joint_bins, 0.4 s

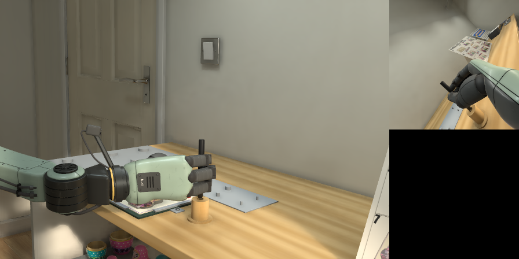R joints 89 27 59 95 -48 -15, 316 -694 923, 100 -7 -6, -7 -99 13, 5, tips 20 43 148, 26 69 149, 6 67 150, -15 63 145. Torso joints 593. Camera -414 -1090 1140, 86 48 -18, 49 -87 3

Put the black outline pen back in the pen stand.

128 128 126 130 128 125 0 128 128 128 128 128 128 128 128 128 128 128 128 128
